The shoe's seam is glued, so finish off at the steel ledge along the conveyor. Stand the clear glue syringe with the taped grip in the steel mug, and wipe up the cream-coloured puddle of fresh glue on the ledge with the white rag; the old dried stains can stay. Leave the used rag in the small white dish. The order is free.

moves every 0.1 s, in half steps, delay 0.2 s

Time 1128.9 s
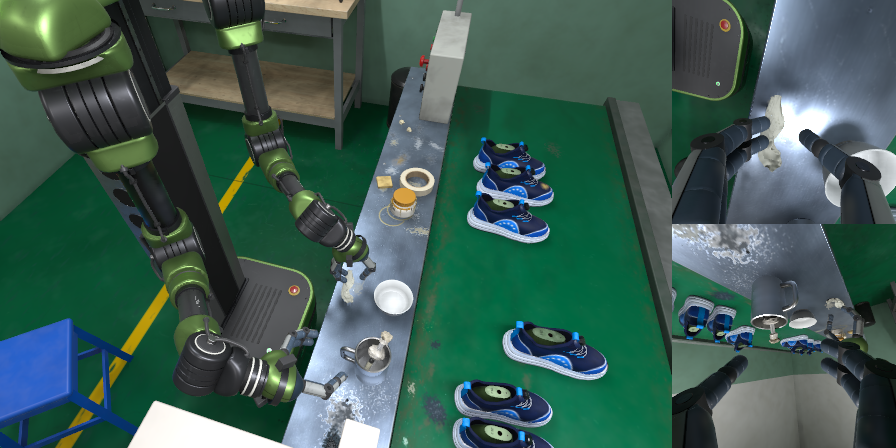C549 R491684324565557550439500579079t500451645i512548647m488548646e408675385 L509721394507600499599493489036t500528645i512474647m488474647e449674473

L488500493501514509500
L490500492501512509500
L491500494
hold
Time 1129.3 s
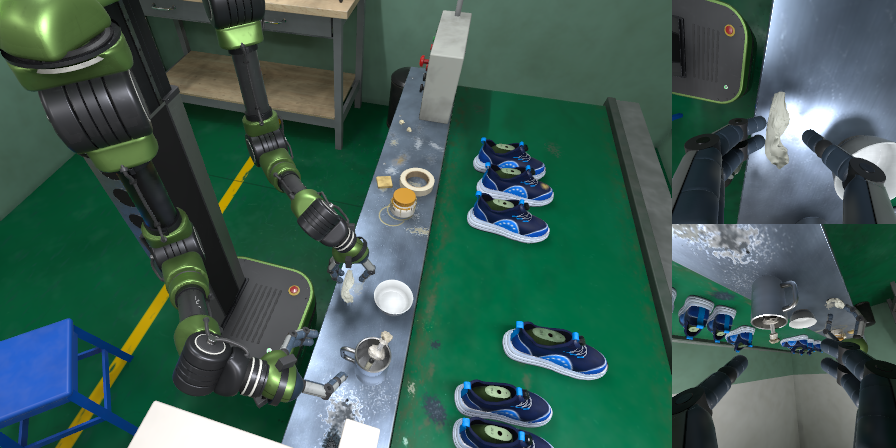C549 R491684324565557550439500579079t500451645i512548647m488548646e408675385 L507721392502600500598498481039t500529645i512472647m488472647e450674472

hold
L498500501498502501500
hold
hold
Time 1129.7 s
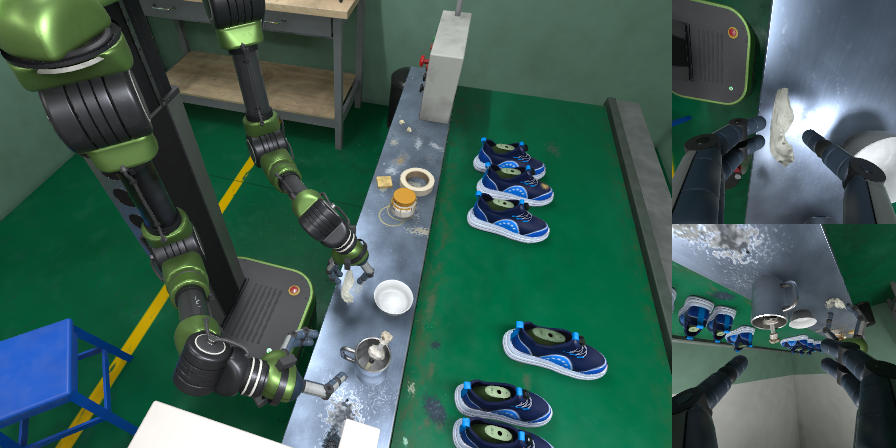C549 R491684323565557550439500579079t500451645i512548647m488548646e408675385 L506721392500600500598500479039t500529645i512472647m488472647e450674472

L499498503500500500500
Lt500499500i500501500m500501500
L499500503
L498504501
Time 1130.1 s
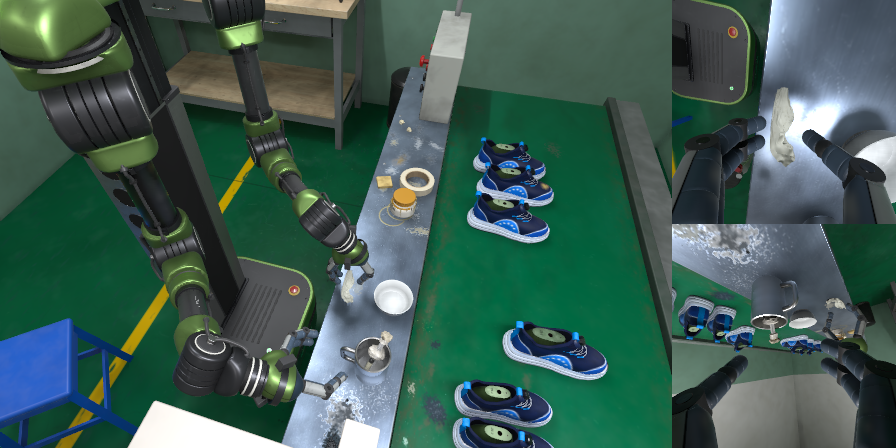C549 R491684324565557550439500579079t500451645i512548647m488548646e408675385 L506721392500600500598500479039t500529645i512472647m488472647e450674472

L498510501
L498516501
L498518501
L498518501
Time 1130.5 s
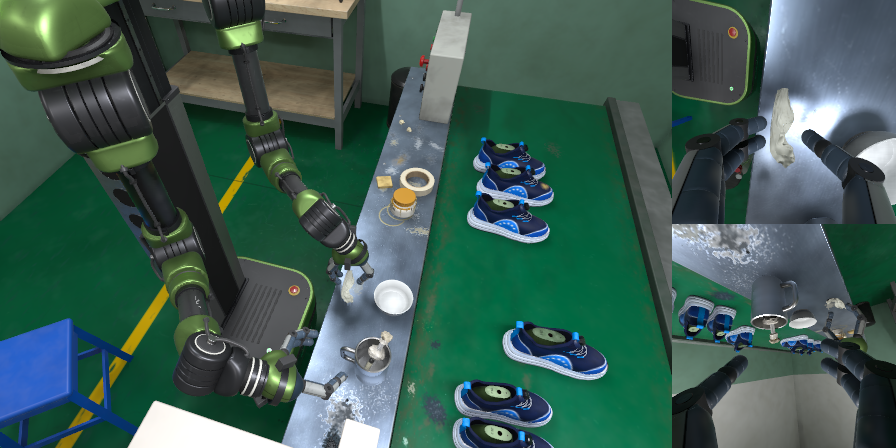C549 R491684324565557550439500579079t500451645i512548647m488548646e408675385 L506722392500600500598500479038t500528645i512473647m488473647e450674472

L498516501
L498512501
hold
hold
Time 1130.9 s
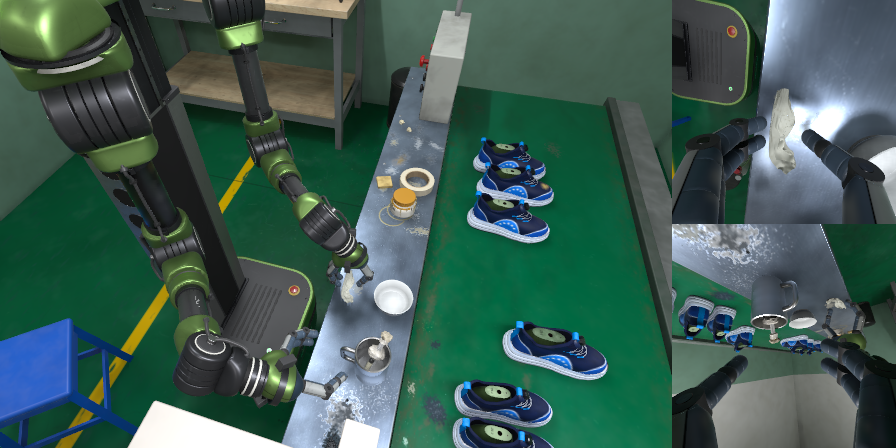C549 R491684324565557550439500579079t500451645i512548647m488548646e408675385 L506725391500600500598500479038t500528645i512473647m488473647e450674472

hold
hold
Lt500495500i500505500m500505500
hold
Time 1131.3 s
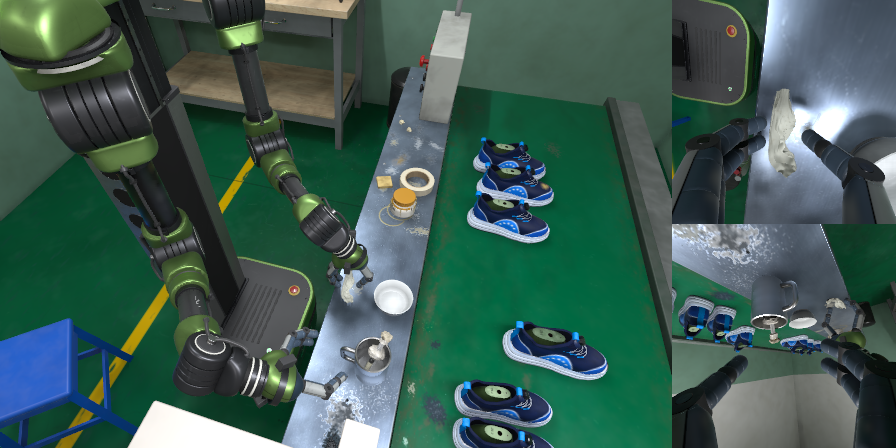C549 R491684324565557550439500579079t500451645i512548647m488548646e408675385 L506726391500600500598500479038t500528645i512473647m488473647e450674472

Lt500495500i500505500m500505500
Lt500495500i500505500m500505500
Lt500495500i500505500m500505500
Lt500495500i500505500m500505500
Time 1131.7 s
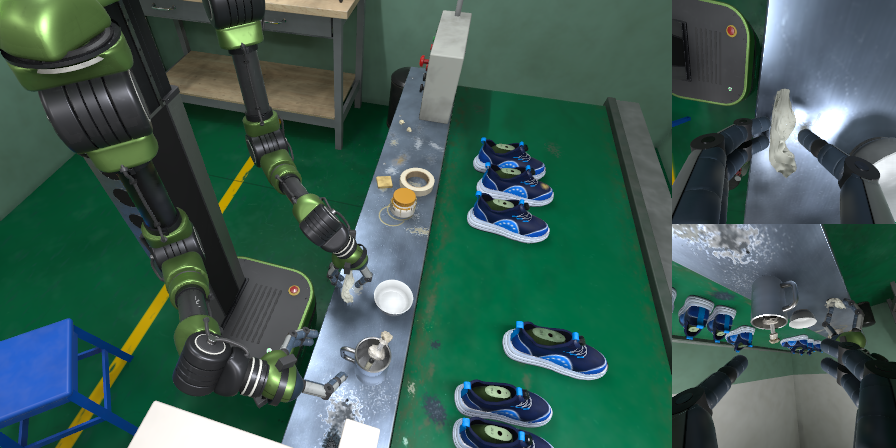C549 R491684324565557550439500579079t500451645i512548647m488548646e408675385 L506726391500600500598500479027t500523645i512478647m488478647e450674472

Lt500495500i500505500m500505500
Lt500495500i500505500m500505500
Lt500495500i500505500m500505500
Lt500495500i500505500m500506500
